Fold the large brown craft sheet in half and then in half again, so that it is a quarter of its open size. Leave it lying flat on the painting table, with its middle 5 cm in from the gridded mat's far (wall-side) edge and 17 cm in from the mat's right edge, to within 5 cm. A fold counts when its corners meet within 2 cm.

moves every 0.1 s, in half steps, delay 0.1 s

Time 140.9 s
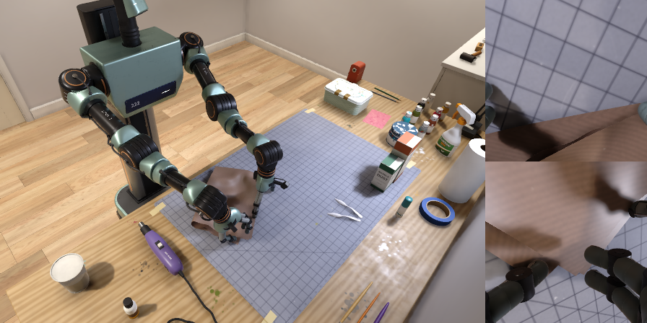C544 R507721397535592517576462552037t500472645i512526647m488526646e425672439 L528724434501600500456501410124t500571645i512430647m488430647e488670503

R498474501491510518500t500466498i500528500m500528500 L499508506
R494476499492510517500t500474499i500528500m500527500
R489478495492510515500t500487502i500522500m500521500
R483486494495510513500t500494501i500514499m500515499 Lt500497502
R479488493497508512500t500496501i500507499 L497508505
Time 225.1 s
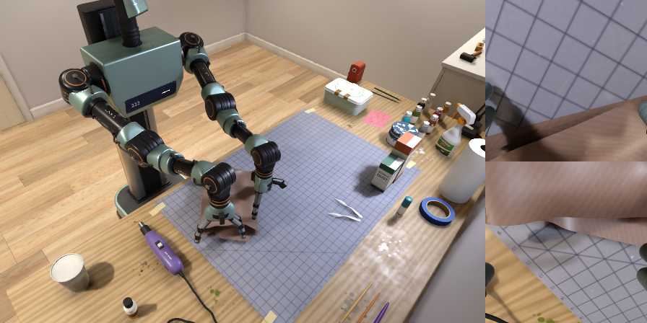C544 R492713389501599488598502521124t500428646i512570646m488570646e429671444 L527724433501600502465502407124t500572645i512430647m488430647e487669502

hold
hold
R503518495502500500500
R508536492506498501500
R506542493
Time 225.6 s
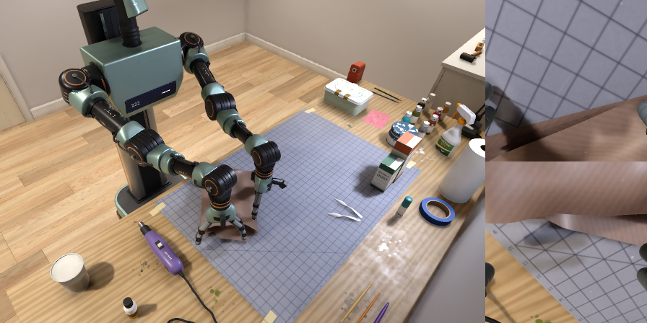C544 R493716388500599489598502521124t500428646i512570646m488570646e429670443 L526724433501600502465502407124t500571645i512430647m488430647e487669502

R502534499
R500528502
R500518502
hold
hold
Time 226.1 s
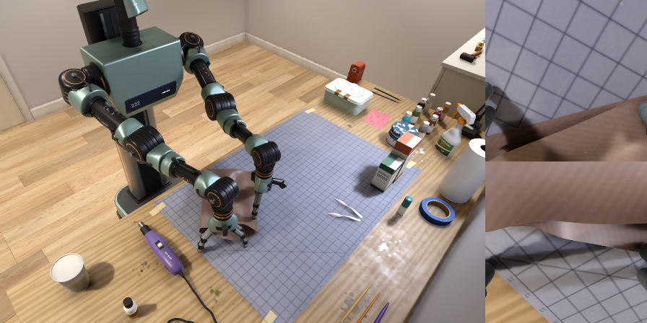C544 R494724387500600491598502522124t500428646i512570646m488570646e430665441 L526724433501600502464502407124t500571645i512430647m488430647e487669502

R497500503
Lt500497501
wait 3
R495500505
hold
hold
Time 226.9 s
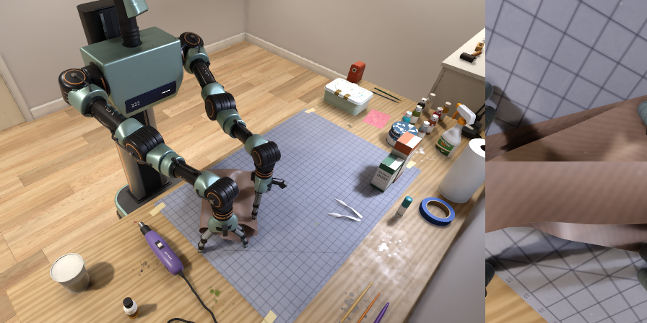C544 R494724387500600490598502522125t500428646i512570646m488570646e430665441 L526724433501600502465502407124t500571645i512430647m488430647e487669502

Ri500500501
hold
hold
L494508507
L494510507
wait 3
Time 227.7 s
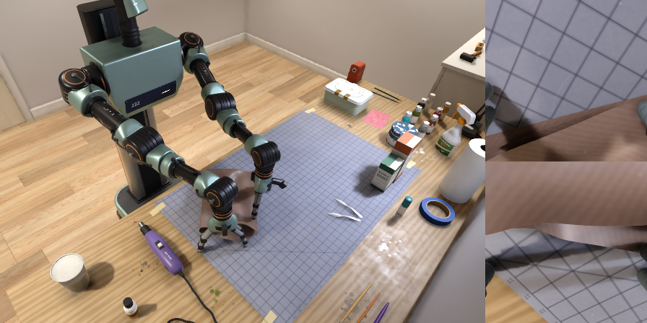C544 R493724387501600491598501521125t500428646i512570647m488570646e430666441 L526724433501600502465502407123t500571645i512430647m488430647e487668502

hold
R497500503500500502500
R497502503
Ri500499500
hold
Ri500499499 Lt500498502
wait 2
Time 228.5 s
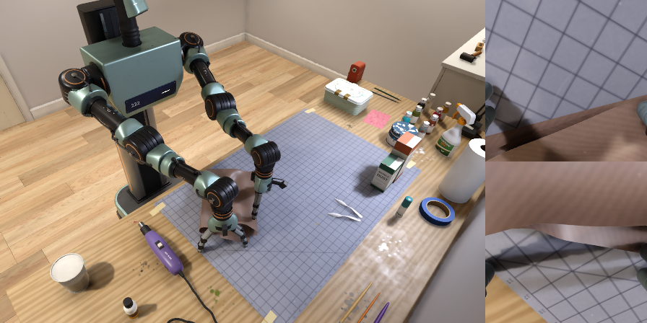C544 R494724387501600491598502521125t500428646i512570646m488570646e430665441 L526724433501600502465502407123t500571646i512430647m488430647e487669502

Lt500499501
Rt500498500i500501501m500502501 Lt500499500
Rt500497500i500504501m500504500
R498502501t500497500
R498504501i500504500 L494510509
Ri500502500 Lt500499500
R497504505
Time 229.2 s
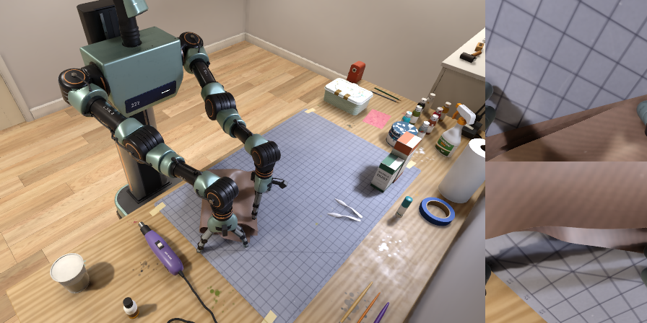C544 R493724387500600491598502522126t500425646i512574647m488574646e430665441 L526724433501600502465502407124t500571646i512430647m488430647e487669502

R498502510
R497502512
R498504516
R498502516
R498502516
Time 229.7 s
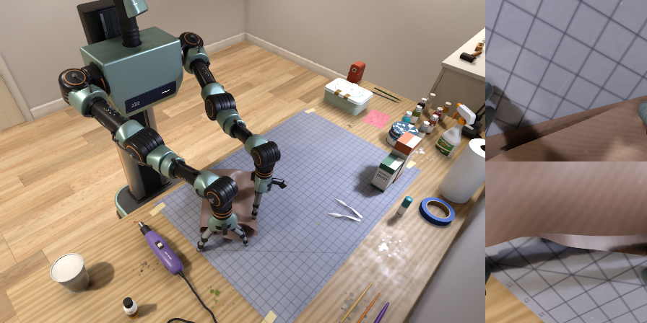C544 R494724388501600491598501521126t500425646i512576646m488574646e430668442 L526724433501600502465502406124t500571645i512430647m488430647e487669502

R498504516500500500500i500499501
R498504516i500498501
R496502516i500497501 Lt500498501
R498504516
R498504516i500496501
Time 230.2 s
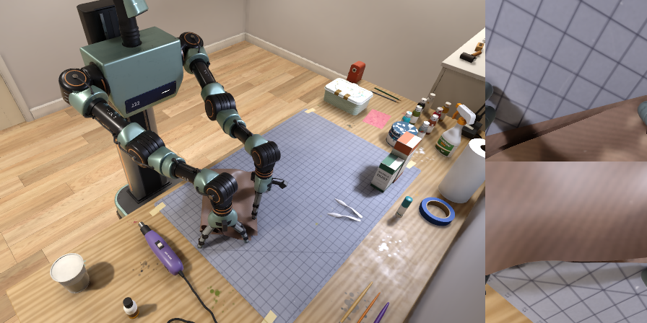C544 R494724391502600490598500521126t500425646i512576646m488574646e429674445 L526724433501600502465502407124t500571645i512430647m488430647e487669502

R498504518500498502500
R498504516
R499504514i500496501
Lt500498501
Ri500497501
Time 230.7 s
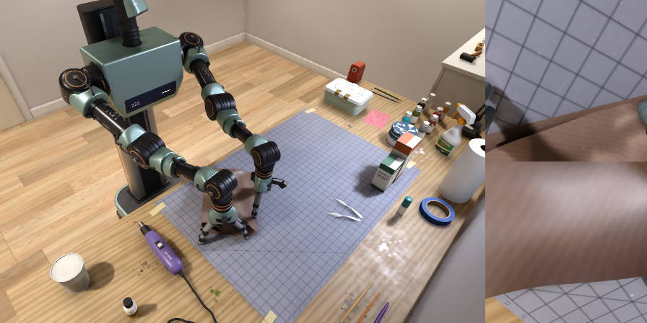C544 R494724394503599490598499520126t500425646i512574646m488574646e429677447 L526724433501600502465502407124t500571645i512430647m488430647e487669502

R497506505
Ri500497502
L494510507504500499500
L492506506508498494500
L490502508514496487500
L486502507517492480500
R497506503499498504500 L482504506520486478500
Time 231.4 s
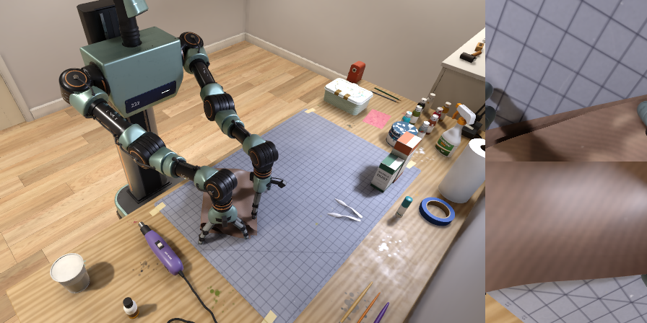C544 R494724395503599490598499520126t500425646i512574647m488574646e429677447 L526723433505600504466505406124t500571645i512430647m488430647e485669501

L477508509518476486500
R499506504 L477512511514470495500
L478514513510466500500
L478514513508464502500
L478514513505464503500t500501500
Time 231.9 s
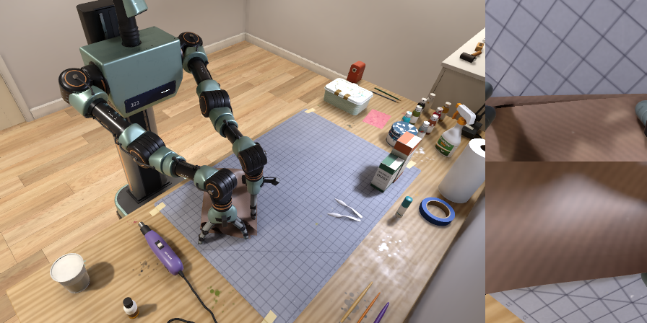C544 R494724395503599490598499520126t500425646i512574647m488574646e429677447 L522722433511598513487515402122t500569646i512430647m488430647e483663498

L476514515501464506500
L480516516495468513500t500503500
L486516515489476520500
Ri500497501 L491514512486484521500t500502500
L495514511487494517500
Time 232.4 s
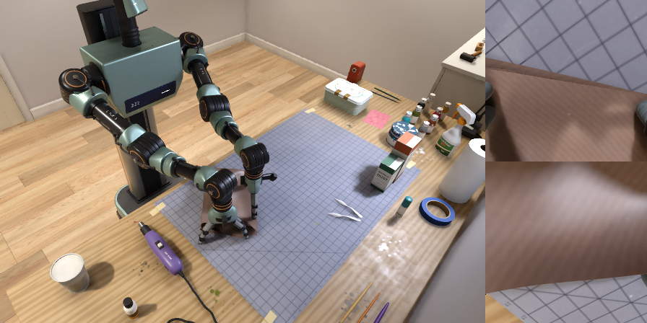C544 R494724395503599490598499521126t500425646i512574647m488574646e429677447 L518723434499600508513508401123t500571646i512430647m488430647e482671500

L496510509491498510500
L496508507495500505500
L495508503
Lt500499499
L497508503
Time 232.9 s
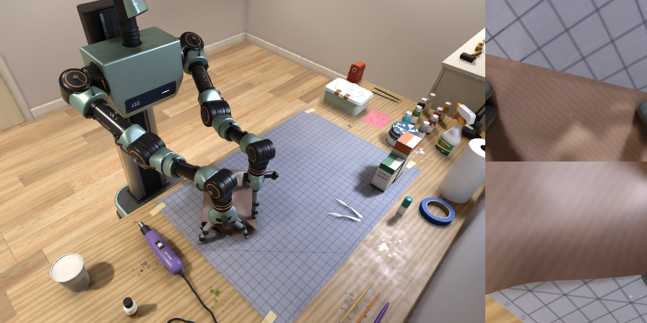C544 R494724395503599490598499521126t500425646i512574647m488574646e429677447 L517724435491600499516500401125t500572646i512430646m488430647e482678504

hold
Li500501500
hold
Lt500499501
hold
Ri500498500 L497510503t500498501
L497514503t500498501
L497516503i500502501
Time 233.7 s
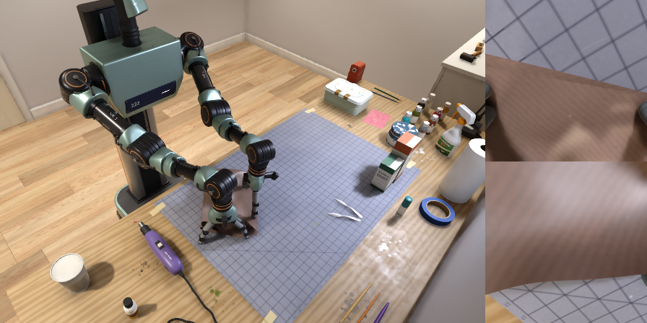C544 R494724395503599490598499521126t500425646i512574646m488574646e429677447 L517724435491600499516500401125t500572645i512429646m488430646e482678504

Lt500498501
Ri500497502 L497518503
Lt500498501i500503502
hold
Lt500498501m500502501
Li500504502
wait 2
R499500504 Li500505502m500503501
R498492501
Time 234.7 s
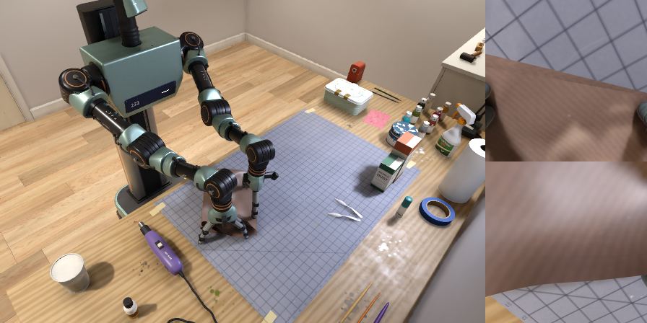C544 R494724395503599490598499520126t500425646i512574646m488574646e429677447 L517724435491600499516500401125t500571645i512429646m488429646e483677503

R496484493
R492476484i500497501
R489470477i500501500 Li500506502
R489468477i500502499 Lm500503501
R492472484
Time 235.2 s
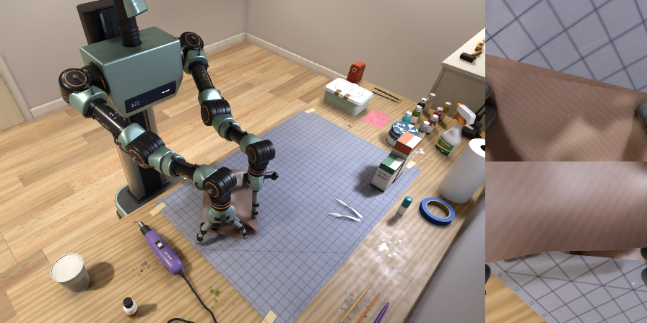C544 R492720392501599490598501521126t500425646i512572648m488574646e429675445 L517724435491600499516501401125t500571645i512429646m488430647e483677503

R494476492 Li500506502
hold
hold
R500500500 Li500507502
Lt500497501
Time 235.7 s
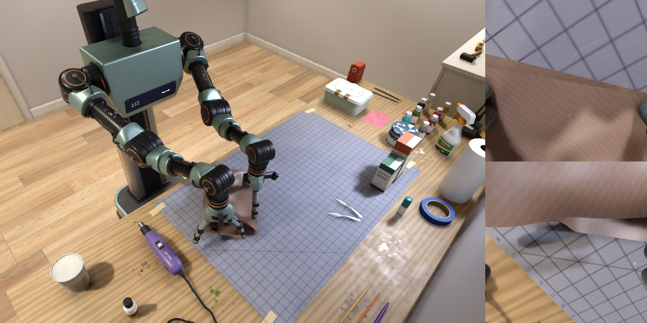C544 R491715390501599490598501521126t500425646i512574647m488574646e429673444 L517724435491600499516501401125t500571645i512429646m488430647e483677503

hold
hold
R502500500
R502500499
Li500508502
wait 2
R504514501500500498500 Li500508503
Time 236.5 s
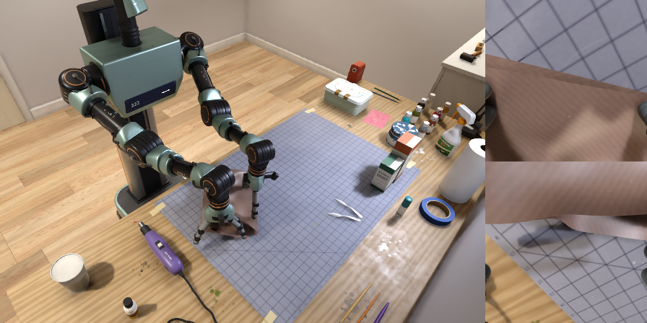C544 R491715389501599490598501521126t500425646i512574647m488574646e429672443 L517724435491600499516500401125t500571645i512429646m488430647e483678503

R508530500 Lm500502500
R510538500
R510532500 Li500509503
R506524501
R502516500
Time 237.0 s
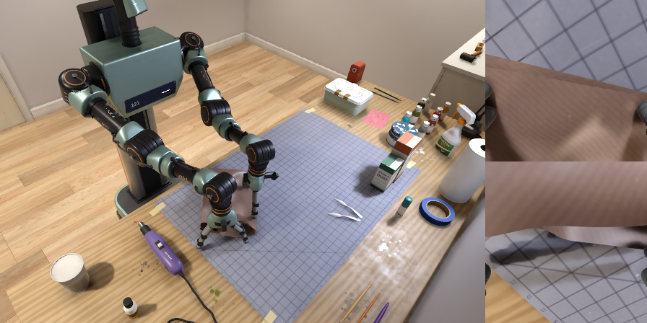C544 R493722389502599490598500521126t500425646i512574647m488574646e429671443 L517724435491600499516500401124t500571645i512429646m488431646e483678503

R500510500
hold
Lt500496502i500510504m500501501
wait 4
R500502502 Lt500497501i500510503
R500506502
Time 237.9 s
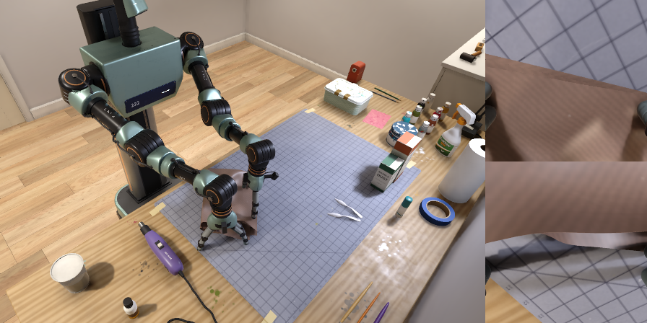C544 R494724389502599490598500521126t500425646i512574647m488574646e429671443 L517724435491600499516501401124t500571646i512429647m488431647e483677503

R500506502
R500508502 Lm500500501
Lm500499500
Lt500496500i500510502
hold
Lm500499499
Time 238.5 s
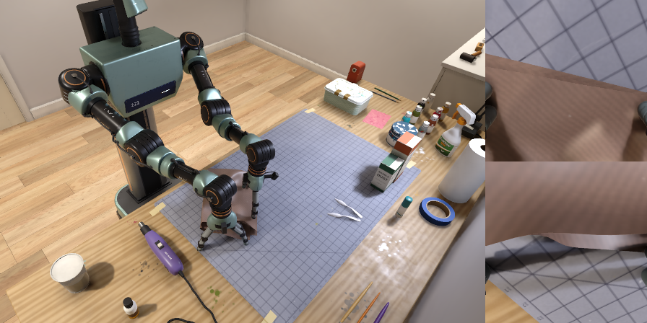C544 R494725389503599490598499521126t500425645i512574646m488574646e429671443 L517724435491600499516501401124t500572645i512430647m488431647e483677503

hold
R498506501 Lm500499499
Lt500495502i500511503
hold
Lm500499499
Ri500499501 L497514503504500499500i500511504
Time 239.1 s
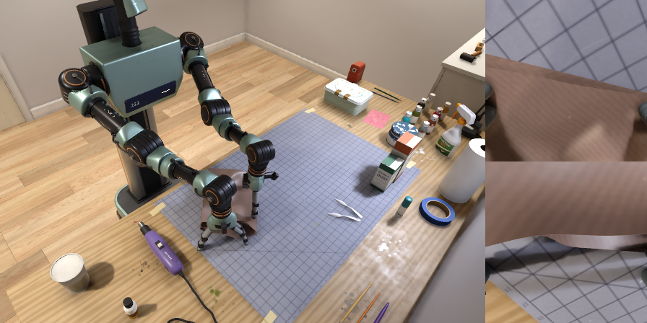C544 R494725389503599490598499521126t500425645i512574646m488574646e429671443 L517724435491600499516501401124t500572645i512430646m488431646e483677503

L495510503511500499500t500495503m500498500
L495508503517500496500m500499500
L495506503520500493500i500504502
L495510505518500492500t500495502i500498500
L494514507514500493500i500492497
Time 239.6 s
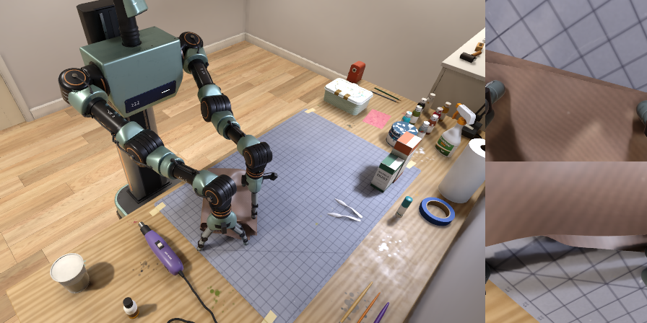C544 R494725389503599490598499521126t500425646i512574647m488574646e429671443 L517723434497600508516508402119t500570646i512439650m488429646e483671501

L496516509511500497500i500492497
Lt500498500i500493497
hold
Lt500499500
Ri500498501 Lt500500501
R500506502 Lt500500501
R501506504
R501506506 Lt500501500
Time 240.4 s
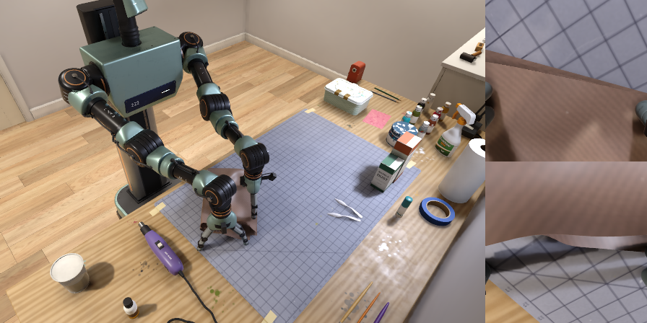C544 R494725389503599490598499521126t500425646i512574647m488574646e429671443 L517723434500600510516509402123t500570646i512430646m488430646e482669499

R502506509i500498500
R503506513t500501500
R502506515
R501506513 L495516511
R501506513501498504500 Lt500502499
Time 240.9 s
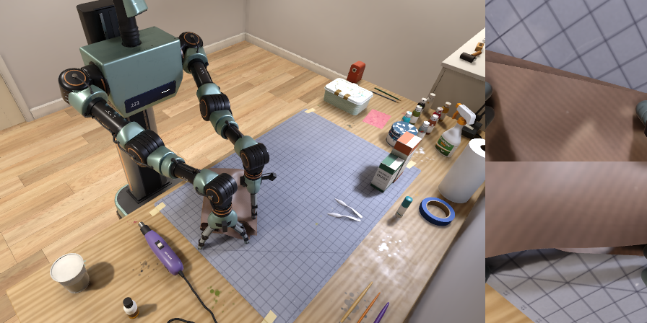C544 R494724391503599490598499521126t500425645i512573646m488574646e429673444 L517723434500600510516509402123t500570646i512430646m488430646e482669499

R503506513
R502506515i500499501
R501506513
R501506513 Lt500502500
R501508513
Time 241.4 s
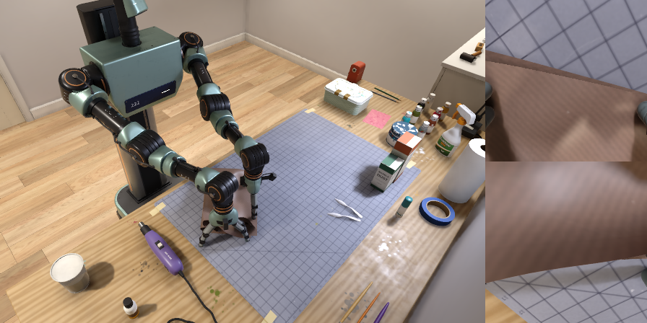C544 R495724392502599490598500521126t500425645i512574646m488574646e430673445 L517723434500600510516510402124t500571645i512430646m488430646e482669499

R501508511t500499500
Ri500498501
Lt500501500
hold
L495518511505500503500
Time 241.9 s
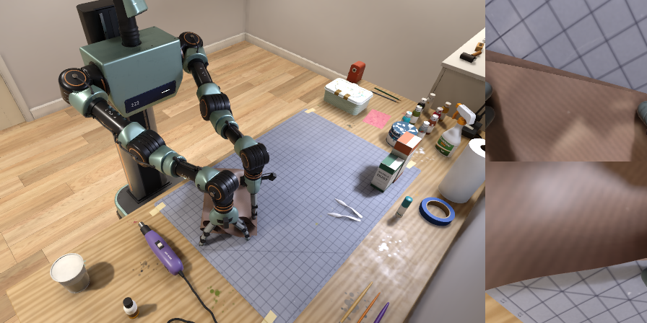C544 R495724393503599490598499521126t500424645i512574647m488574646e430674446 L517723434500600510516510402124t500571645i512430646m488430646e482668499

L497522512500500508500
L497526514495500511500
L497526512493500511500
L497524512494500509500t500500501
L496522509496500507500t500499501
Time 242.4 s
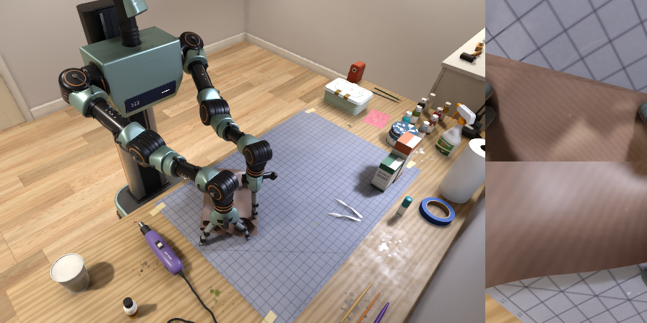C544 R495724393503599490598499521126t500424645i512574647m488574646e430674446 L517724435495600500516501401125t500572645i512430646m488429646e482677502

L496522507497500503500m500501501
Li500501501
Lt500499501
hold
Lt500498501i500501502m500501501
Ri500498501 L497522505i500501502
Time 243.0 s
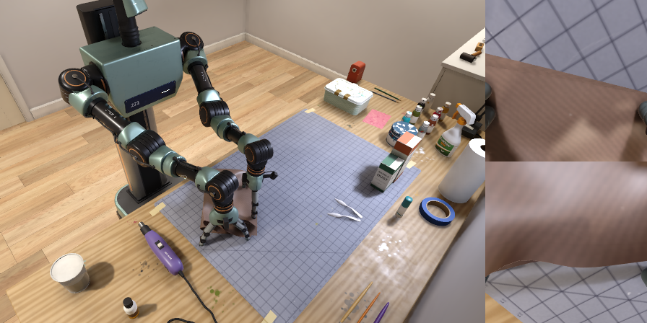C544 R495724393503599490598499521126t500424645i512574647m488574646e430674446 L517724435494600499516500401125t500572646i512430646m488430647e481679504

hold
R499506504 Lm500501500
R499500504t500501500 Lt500495501i500505501m500504501
R498494500 Lt500489503i500509502m500508502
R494486490 Lt500484504i500513503m500512503
R491476479 L496522507t500485503i500512503m500510502
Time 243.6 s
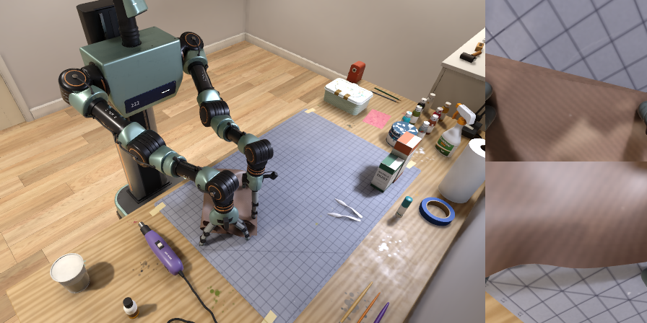C544 R495724393502600490598500521126t500425645i512574647m488574646e430673446 L517724435494600499516500401124t500572646i512430646m488431647e481679503

R489468477500500502500i500500499 Lt500490502i500509502m500507501
R491462479i500501499 Lt500495501i500506502m500503501
R493456488 Lt500499500i500505501m500502500
R495458497 Li500504501m500501500
R498476501 Lt500501500m500501500
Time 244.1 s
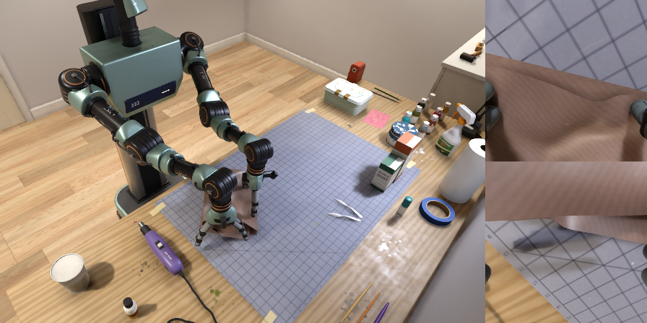C544 R493715388501600490598501522126t500425645i512573647m488574646e430668442 L517724435494600498516499401116t500565647i512431646m488434648e481679504

hold
Lt500501499m500501500
Li500504501
hold
hold
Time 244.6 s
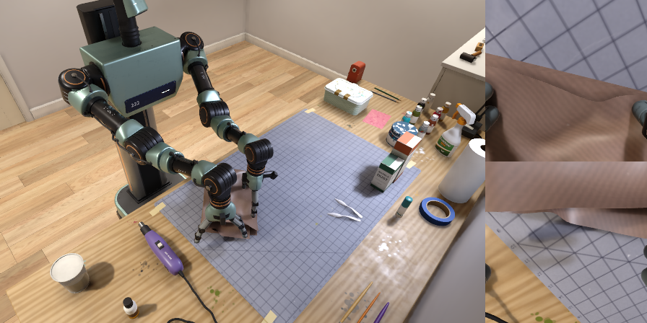C544 R492712388501600490598501521126t500425645i512573646m488574646e430668442 L517724435494600499516500401117t500567646i512431646m488433647e481679504

hold
R519496513494496499500
R541494527490494498500
R552498538490494498500
R551506537492494500500
R534522529494496499500
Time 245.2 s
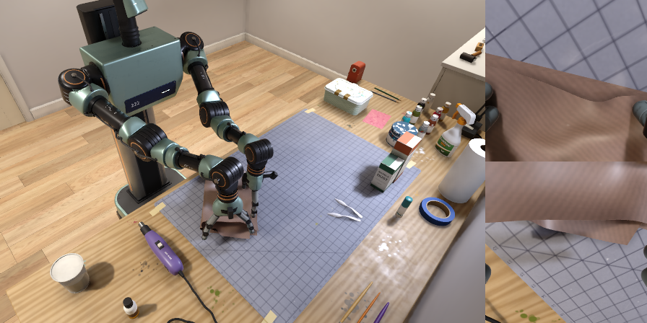C544 R499712393502599485597501524126t500425645i512573646m488574646e433666446 L517724435493600499516500401118t500567645i512431645m488433647e481679504

R514534518
R500542508
R498540501
R498536501
R498526500
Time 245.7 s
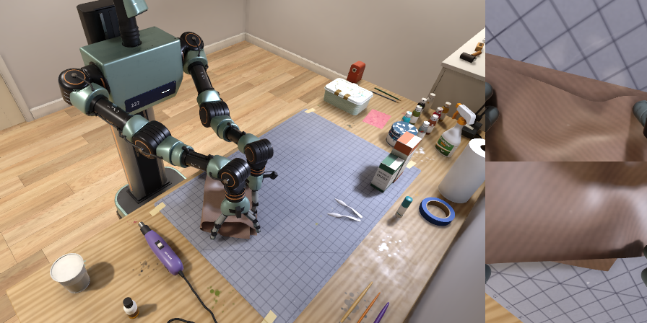C544 R504720397503598483597501526126t500425645i512573646m488574646e434667449 L517724435493600499516500401118t500567645i512431645m488433647e481679504

R498514501
R498506500
hold
hold
hold
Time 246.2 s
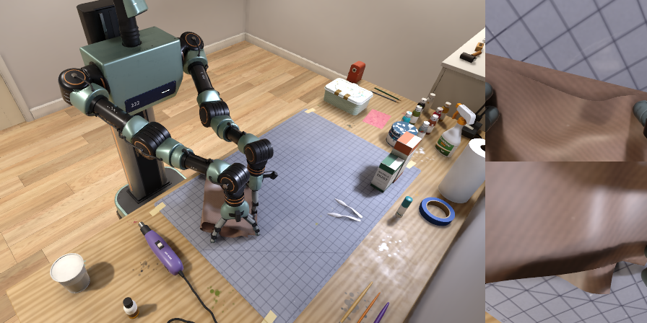C544 R503724397504598483597501526126t500425645i512574646m488574646e434668449 L517724435493600499516500401118t500567645i512431645m488433647e481679504

R500500502500500502500
hold
R500502502
R498504501i500500501
R498506501
hold
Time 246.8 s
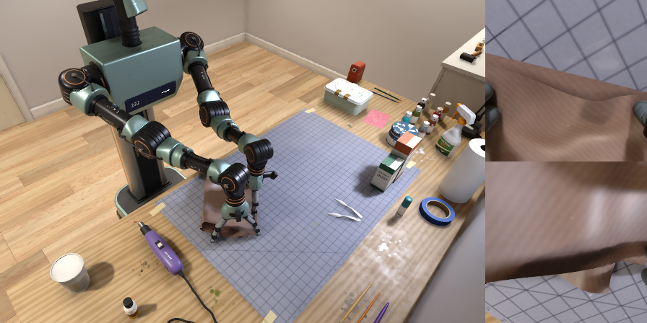C544 R504724397503598483597501526126t500425645i512574646m488574646e434667449 L517724435494600499516500401118t500567645i512431645m488433647e481679504

hold
hold
L497520503
L497512503
L498504501
L502484499500506500500
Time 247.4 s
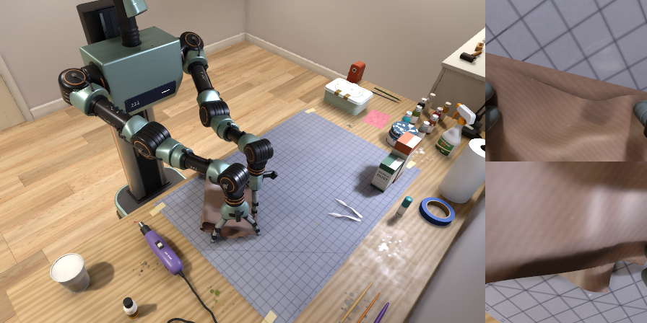C544 R504724397504598483596501526126t500425645i512574647m488574646e434668449 L517724436493600499516500401118t500568645i512431646m488434647e481679504

L509466496503512497500
L524460496500516492500
Ri500499500 L533472498495518488500t500504500i500496500m500496500
L541490500493518488500
L537504501494514490500
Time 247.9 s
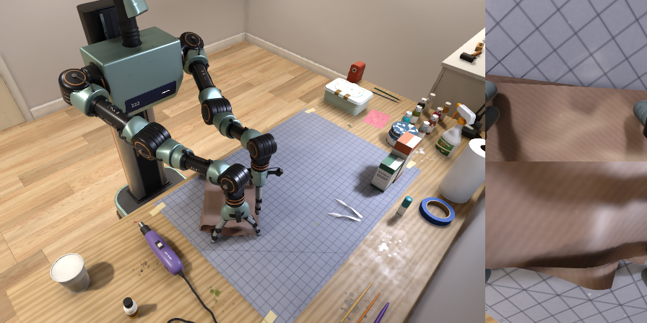C544 R504724396504598483596501526126t500425645i512575646m488574646e434668449 L523718434499600499504499400119t500569646i512432647m488432647e483675502

L522506501496508493500
L506502501
Ri500498500
L498500501
Ri500497501
hold
